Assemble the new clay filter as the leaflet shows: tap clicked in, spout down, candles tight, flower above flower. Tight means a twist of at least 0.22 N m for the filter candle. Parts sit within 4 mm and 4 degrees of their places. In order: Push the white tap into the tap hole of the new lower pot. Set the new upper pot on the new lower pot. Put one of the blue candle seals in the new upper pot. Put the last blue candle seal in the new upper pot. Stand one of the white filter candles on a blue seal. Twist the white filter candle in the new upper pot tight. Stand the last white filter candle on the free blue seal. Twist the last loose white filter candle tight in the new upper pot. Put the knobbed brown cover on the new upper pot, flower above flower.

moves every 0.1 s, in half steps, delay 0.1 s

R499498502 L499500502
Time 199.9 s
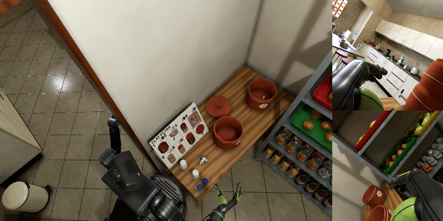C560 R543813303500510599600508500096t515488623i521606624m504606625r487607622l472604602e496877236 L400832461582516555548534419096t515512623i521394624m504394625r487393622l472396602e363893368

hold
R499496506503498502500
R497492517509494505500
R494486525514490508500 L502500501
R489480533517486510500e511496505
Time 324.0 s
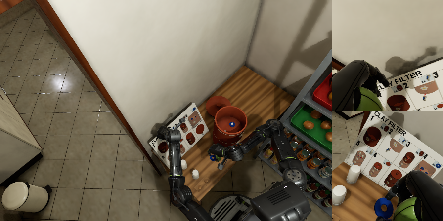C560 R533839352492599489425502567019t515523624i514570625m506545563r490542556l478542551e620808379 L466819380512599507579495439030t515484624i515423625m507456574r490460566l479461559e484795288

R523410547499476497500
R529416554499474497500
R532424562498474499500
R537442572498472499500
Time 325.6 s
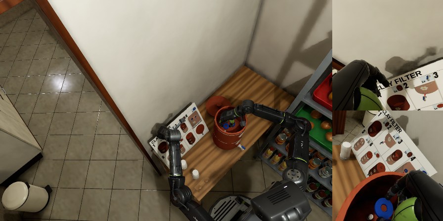C560 R557840399502599485402505520019t514523625i515570626m506545563r490543556l478542551e648803374 L466819380512599507579495439030t515484624i515423625m507456574r490460566l479461559e484795288

hold
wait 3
R498498495
hold
hold
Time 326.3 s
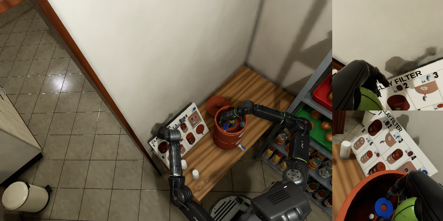C560 R556841399502599486402505520019t515523624i515570626m506545563r490543556l478542551e648803374 L466819380512599507579495439030t515484624i515423625m507456574r490460566l479461559e484795288

hold
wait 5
R502510496
R503526497
R504542500
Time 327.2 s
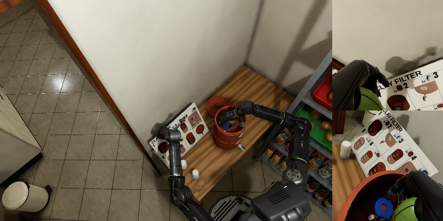C560 R556842399502599486402505520019t515523624i515570626m506545563r490543556l478542551e649803374 L466819380512599507579495439030t515484624i515423625m507456574r490460566l479461559e484795288

R502548501
R503546499
R502538496
R501526498t502509498
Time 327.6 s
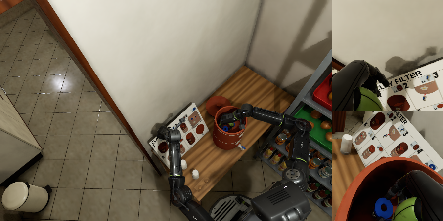C560 R557853399502599485402505520019t515523624i515570626m506545563r490543556l478542551e649807373 L466819381512599507579495439030t515484624i515423625m507456574r490460566l479461559e484795288

R501516498
R499506497
R500500496
hold
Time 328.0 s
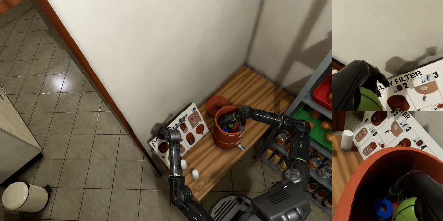C560 R557857399502599486402505520019t516523624i515570626m506545563r490543556l478542551e649808373 L466819380512599507579495439030t515484624i515423625m507456574r490460566l479461559e484795288

hold
R502500496
R501502498
R499506497
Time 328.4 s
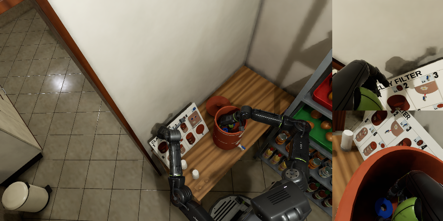C560 R557857399502599486402505520019t516523624i515570626m506545563r490543556l478542551e649808373 L466819380512599507579495439030t515484624i515423625m507456574r490460566l479461559e484795288

R499508497
R500508496
R500508496
R499510497
